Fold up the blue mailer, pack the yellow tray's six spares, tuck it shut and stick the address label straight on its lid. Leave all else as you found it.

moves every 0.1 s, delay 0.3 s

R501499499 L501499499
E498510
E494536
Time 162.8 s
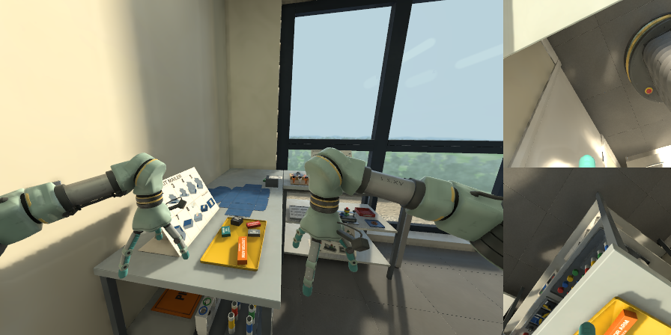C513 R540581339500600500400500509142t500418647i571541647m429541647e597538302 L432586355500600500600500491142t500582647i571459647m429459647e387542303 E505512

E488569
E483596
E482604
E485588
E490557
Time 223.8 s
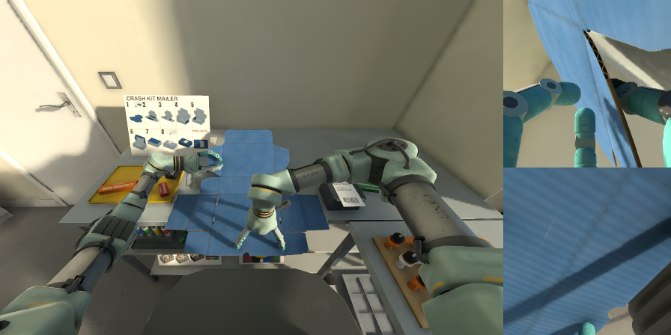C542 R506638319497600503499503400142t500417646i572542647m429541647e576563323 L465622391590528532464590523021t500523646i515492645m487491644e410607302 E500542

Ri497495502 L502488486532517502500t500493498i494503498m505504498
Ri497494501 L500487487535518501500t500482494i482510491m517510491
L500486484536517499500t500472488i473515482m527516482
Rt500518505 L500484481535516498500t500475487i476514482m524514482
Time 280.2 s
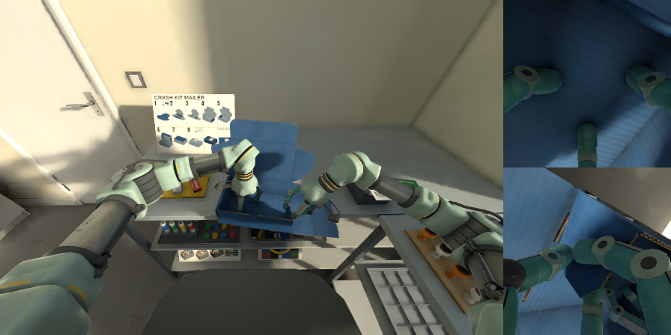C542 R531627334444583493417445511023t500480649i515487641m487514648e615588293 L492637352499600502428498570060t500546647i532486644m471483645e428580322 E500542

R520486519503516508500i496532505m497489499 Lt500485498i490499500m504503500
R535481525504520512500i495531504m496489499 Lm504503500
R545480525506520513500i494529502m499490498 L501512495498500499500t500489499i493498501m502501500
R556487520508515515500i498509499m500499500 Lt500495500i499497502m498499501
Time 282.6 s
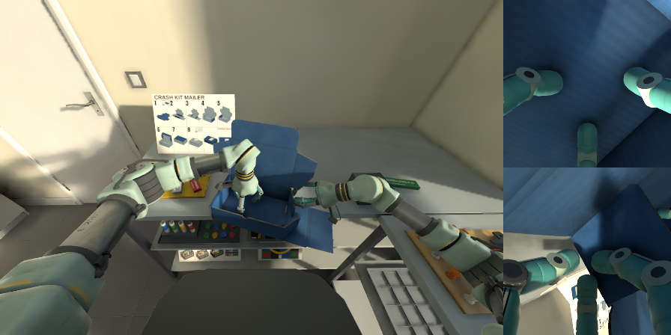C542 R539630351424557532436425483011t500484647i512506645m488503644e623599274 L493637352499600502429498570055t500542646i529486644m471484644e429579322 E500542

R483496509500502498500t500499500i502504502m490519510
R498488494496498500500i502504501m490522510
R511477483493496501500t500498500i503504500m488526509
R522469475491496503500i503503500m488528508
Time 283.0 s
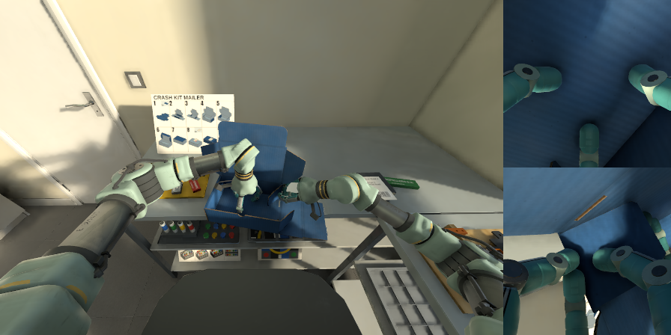C542 R528629358433559544430430487014t500484647i514507647m489493640e615602281 L492637352498600502428498569060t500546647i532487644m470485644e428579322 E500542

R532470472490499503500t500497500i503502500m487525505
R541475467489504504500t500497500i502500500m493521502
R548482463488509504500t500496500i502500499m499518499
R550491457488512504500t500496500i503500499m505511497
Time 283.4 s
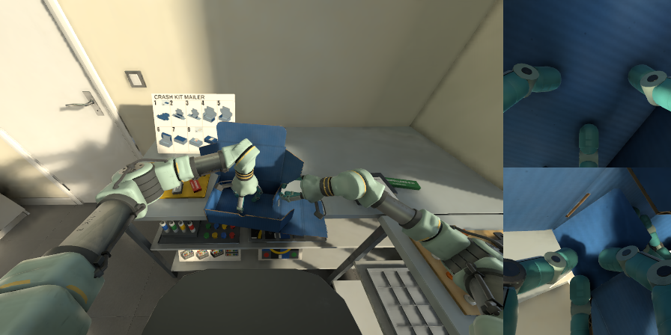C542 R532624354431561538431428491023t500482647i517511647m479505648e620598280 L492637352499600501428498570061t500545646i533487644m470484644e429579321 E500542

R547498452489513504500t500495500i504502500m506506497
R537508444491514505500t500496500i504502500m504491498
R528516439494513505500t500495500i505503500m502489498
R518524442496511505500m500489499
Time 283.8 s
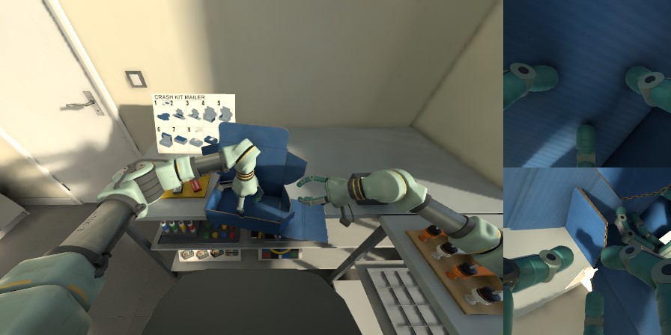C542 R547618342431563536435425507040t500478647i519511646m472527649e632588267 L493637351499600501429498570061t500543646i534485645m470481645e430579322 E500542

R512528453498508504500t500495500i504503500m498495499
R506535471498505502500i503502500m497498500
R502538485499502501500t500496500i503502500m497500500
R500535495
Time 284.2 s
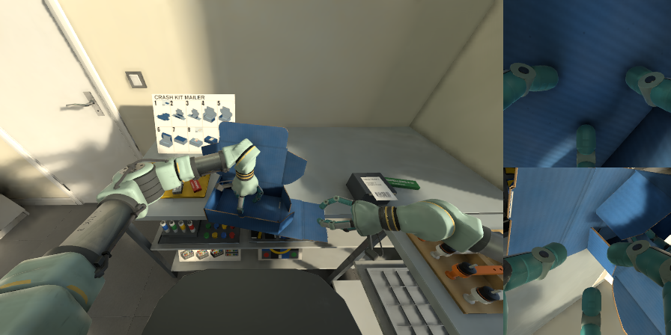C542 R559622322434562542441422523042t500472647i524514647m475518647e642572246 L493637352499600501429498570061t500543646i534485645m470482645e430579322 E500542

R499527498e497518502
R499515499
hold
hold
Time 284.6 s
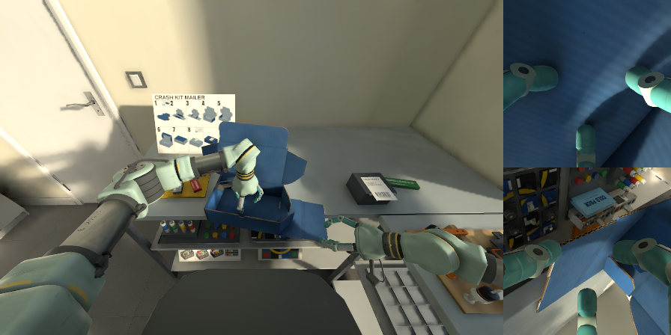C542 R560635315434561543444421527049t500467647i528516647m472516647e643571242 L493637352499600501429498570061t500543646i534485645m470482645e430579322 E500542

R500500500
hold
hold
R499499500 L502513498499499499500
L505513500499497499500
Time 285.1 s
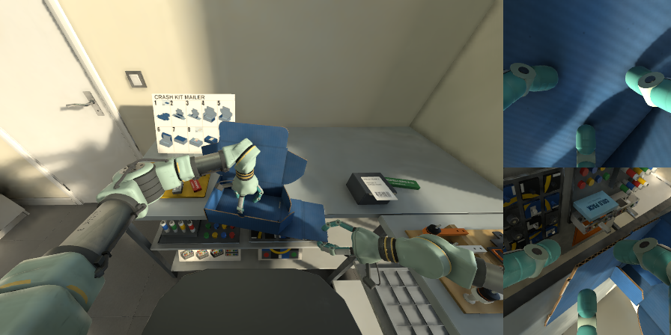C542 R560638314434561543444421527050t500467647i528517647m472516647e642573242 L493637352499600501429498570061t500543646i534485645m470482645e430579322 E500542

L508514502499495498500
L512514504499494498500
L513515505499493498500
L513515505499493499500
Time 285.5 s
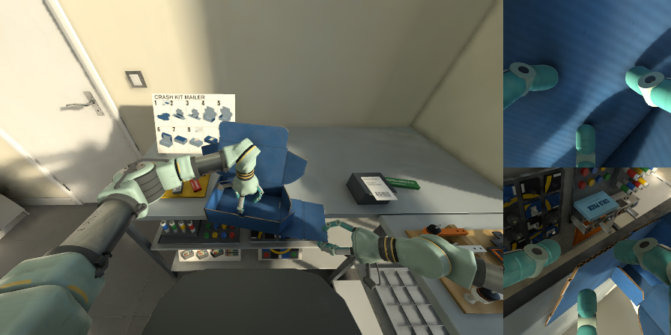C542 R560639314434562543444422527050t500467647i528517647m472516647e642573243 L493637352498600501428498569061t500543646i535486645m471481644e430579323 E500542

L511515505500494499500e512506499
L509516504500495499500e509504499
hold
L503516501500499498500
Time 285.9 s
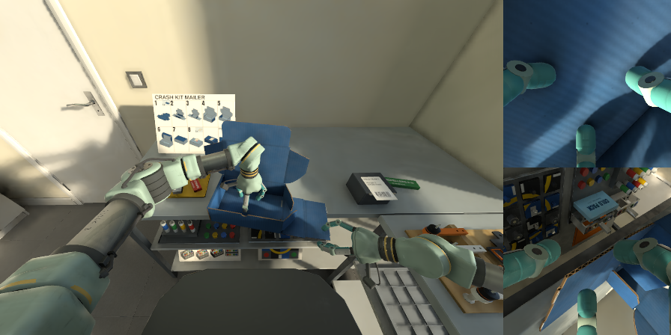C542 R560639315434562543444421526050t500467647i528517647m472516647e642573243 L497637354499600500423499563063t500543646i537485645m470481645e435579323 E500542

hold
hold
R496500501500501500500 L501506499500501498500
R491500500500502500500 L498497498500504498500
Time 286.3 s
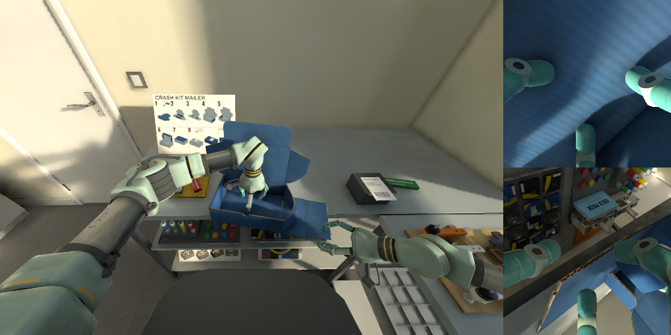C542 R560639315434562543444421526050t500467647i528517647m472516647e642573243 L499638356498600500420499560064t500543646i539485645m471482644e438578324 E500542

R484500500500504500500 L488495496500510498500
R479498498500505500500 L478495492500516498500
R476497497500506500500e491536494 L468496488501521499500i500498500m496498501
R475497497500506500500e487543493 L467498486500522499500t500501500i501499500
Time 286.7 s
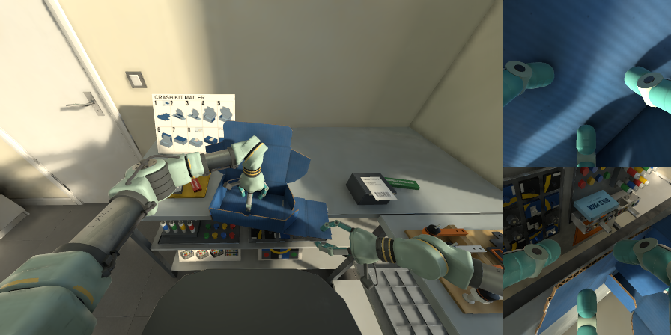C542 R559639314435562544444422527050t500467647i528517647m472516647e642574242 L498637355499600499421499562064t500542647i537482646m468481645e437577323 E500542

R481498501e487539495 L474501490500517499500
Re491523498 L486502495
L496501499500503500500
hold
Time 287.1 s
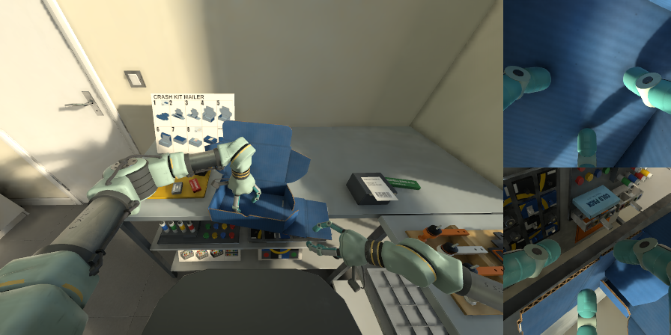C542 R551639313438562548447421531050t500467647i528517647m472516647e639584240 L489636351500600500438500578067t500542647i536479647m464479647e426576322 E500542

R500499499501501500500
R499499499
Li500501500
hold
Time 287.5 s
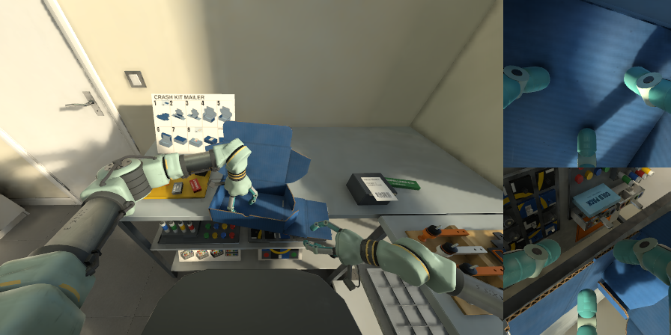C542 R550639314438562549447422532050t500467647i528517647m472516647e637590239 L487637350500600500442500581068t500542647i537479646m464479646e423576321 E500542

R499499502 L498501499500501500500
R499498513500501500500e494513507 L495509497500502500500
R498497520e490520510 L493515496500504500500
R498493518e491518509 L493516496
